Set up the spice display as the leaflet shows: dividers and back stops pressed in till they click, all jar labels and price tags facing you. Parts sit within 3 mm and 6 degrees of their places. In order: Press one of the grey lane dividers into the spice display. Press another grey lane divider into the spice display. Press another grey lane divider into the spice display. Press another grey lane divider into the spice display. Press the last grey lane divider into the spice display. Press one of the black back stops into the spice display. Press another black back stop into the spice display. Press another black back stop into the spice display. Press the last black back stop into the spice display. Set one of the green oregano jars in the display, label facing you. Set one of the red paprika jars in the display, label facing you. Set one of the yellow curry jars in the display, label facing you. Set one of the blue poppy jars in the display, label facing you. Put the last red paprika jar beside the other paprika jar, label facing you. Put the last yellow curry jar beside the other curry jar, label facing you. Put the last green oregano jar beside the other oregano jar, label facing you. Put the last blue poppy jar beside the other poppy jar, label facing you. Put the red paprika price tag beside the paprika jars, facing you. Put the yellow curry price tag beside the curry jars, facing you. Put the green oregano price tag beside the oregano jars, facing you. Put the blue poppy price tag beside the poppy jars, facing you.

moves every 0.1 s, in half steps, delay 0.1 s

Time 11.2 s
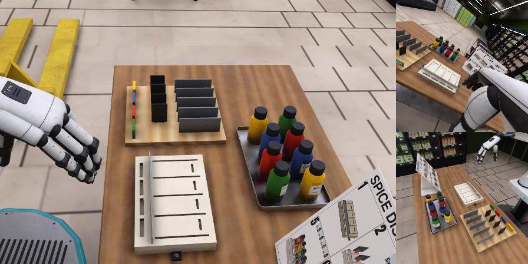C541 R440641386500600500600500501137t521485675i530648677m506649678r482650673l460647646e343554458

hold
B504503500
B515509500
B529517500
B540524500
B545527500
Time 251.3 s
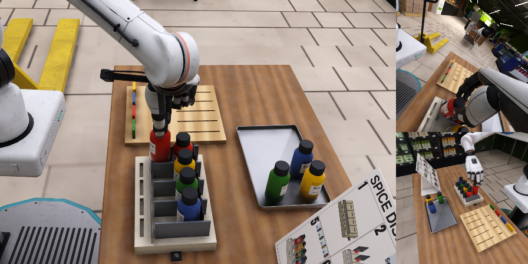C541 R489658436498600501502499600025t522543676i534590678m509589677r486561579l469560572e409557444

R500526500
R499522498
R497518500
R497516500
R498514501
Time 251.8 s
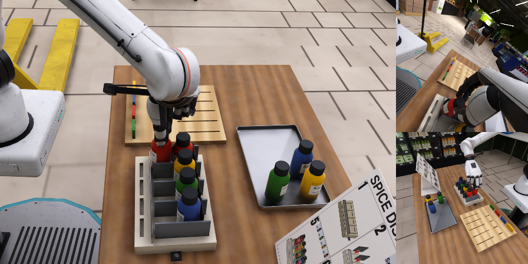C541 R489665436498600501502499600025t522543676i534590678m509589677r486561579l469560572e411558443

R498512501
R497508500
R497506500
hold
hold
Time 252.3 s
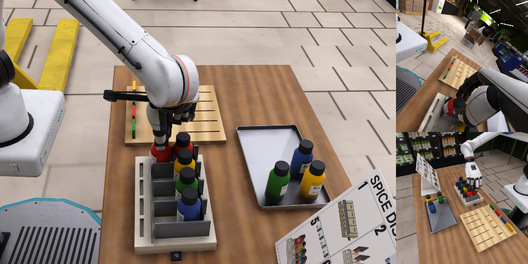C541 R489668436498600501502499600028t522541677i534590678m509589677r486561579l469560572e412559442

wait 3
Rt502513497i499493498m499494498
Rt500501500i500499500m500499500
Rt500499500i500501500m500501500
Rt500499500i500502500m500502500
Rt500499500i500502500m500502500
Rt500498500i500503500m500503500
Rt500495500i500505500m500506500r500498505l501497503
Rl500498504
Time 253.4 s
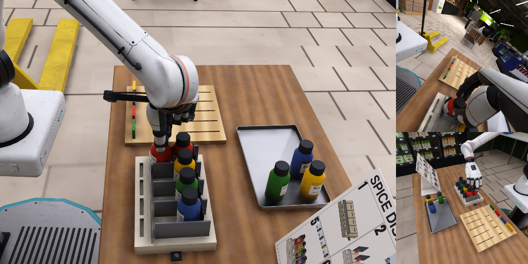C541 R489668436498600501502499600037t522537677i534595678m509595677r486560582l469558574e412559442

Ri499503500r500497510l501497508
Rl500499505
Rr500500505
Rr500500503l501500502
Rr500500503l501500502
Rl501500502
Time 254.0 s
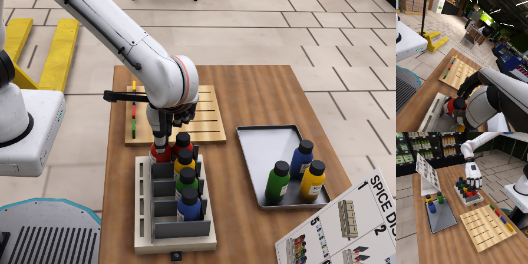C541 R489668436498600501502499600041t522535677i533597678m509597677r486558591l469556581e412559442

Rr500499502l500500503
R498494501
R498484501
R497470500500502500500
R499460498500506500500
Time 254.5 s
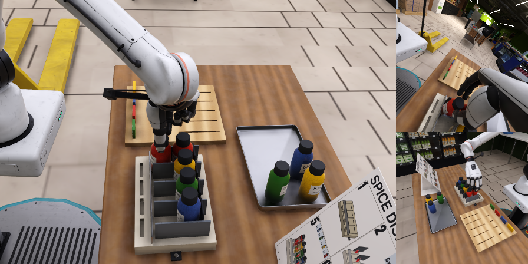C541 R489665436498600501502499600041t522535677i533597678m509597677r486557594l470556584e411558443

R508460497500512500500
R523464498500520500500
R539472496500526500500
R551486495500528500500
R562496494499530498500
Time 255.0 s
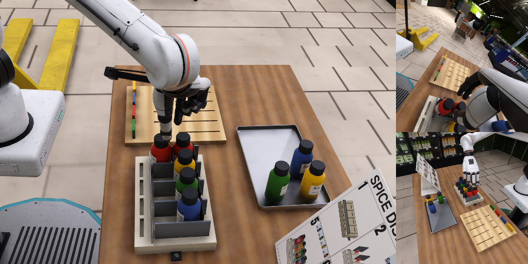C541 R497657435498600501522499598041t522535677i533597678m509597677r486557594l470556584e410558443

R571500492499534498500
R576500492499536498500
R576500492499538496500
R574500493499538496500
R573502491499538496500
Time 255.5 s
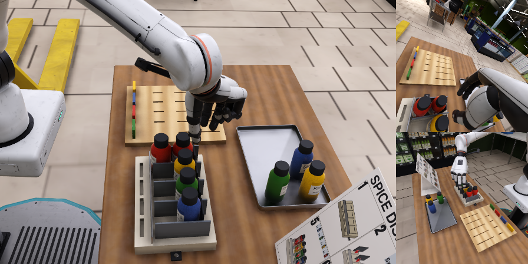C541 R518657433497600501553500585041t522535677i533597678m509597677r486557594l470556584e417561441

R575502490498538494500
R575502490498536494500
R576500492498536494500
R577502493498538497500
R576502492498538497500
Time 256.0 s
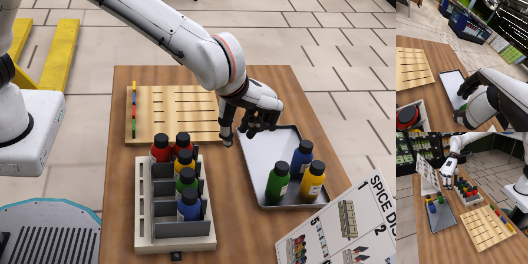C541 R539658430497600502579501562041t522535677i533597678m509597677r486557594l470556584e425565440

R576502492496536495500
R575500490496536495500
R577500490498538494500
R576500492498536494500
R574502493498536497500
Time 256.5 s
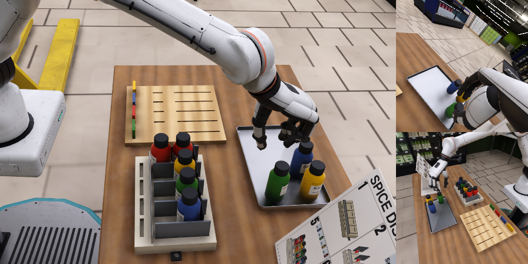C541 R560659427498600502595501531041t522535677i533597678m509597677r486557594l470556584e434572441

R571502492498536497500
R568502492496534495500
R564502493496530495500
R558504495498528497500
R549514496498526497500
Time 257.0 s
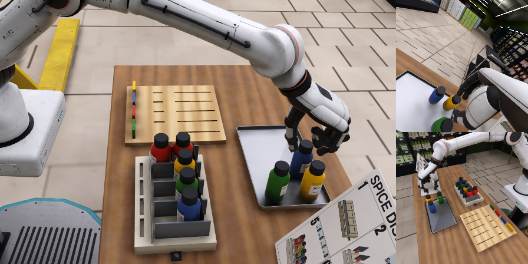C541 R578660425499600502600501501041t522535677i533597678m509597677r486557594l470556584e446581442

R540528498496522498500
R528538497496514498500
R514542499
R502538499
R497534500
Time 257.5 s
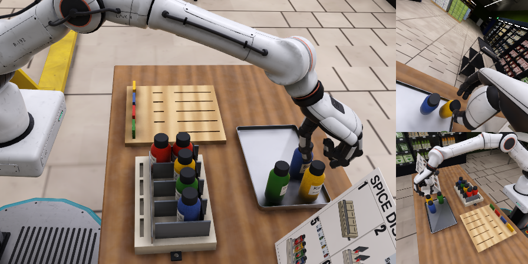C541 R585669425499600500599501490041t522535677i533597678m509597677r486557594l470556584e451588443

R499528498
R498522501
R498512501
hold
hold
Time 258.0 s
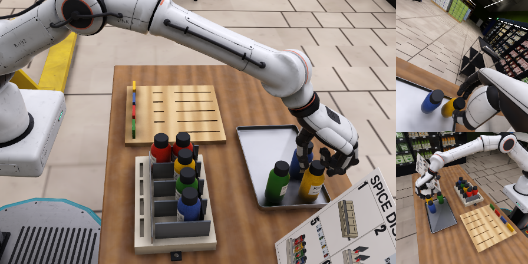C541 R585674425500600500600500490041t522535677i533597678m509597677r486557594l470556584e452589443

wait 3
Rt500505500i500495500m500496501
hold
Rt499505500i500495500m500495500
R497498500t499504500i500495500m500494500
Rt500504500i500495500m500494500
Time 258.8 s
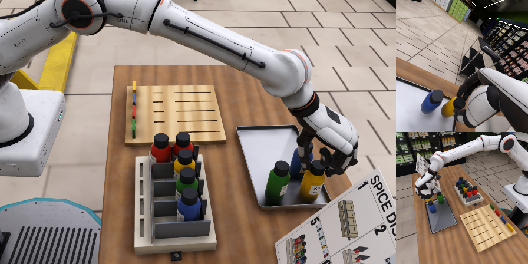C541 R585674425500600500600500490030t521540677i534591678m509592678r486557594l470556584e452589443

Rt500499500i500494500m500499500
Rt501507498i500498499m500498498r500500499
Rt501518495i499494497m499493496r500501496l501500497
Rt502522494i499493497m499491496r500500496
Ri498491497r500500496l501501496
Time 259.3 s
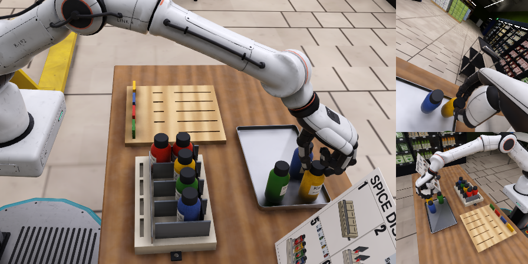C541 R585674424500600500600500490026t521542676i534590678m509590677r486557591l470556582e452589443

Rr500500496l501501496
Ri498490497m500491497r500500496
Rr500501496l500501497
Rt501520494r499501496l500501497
Rm500491497r499501496l500501497
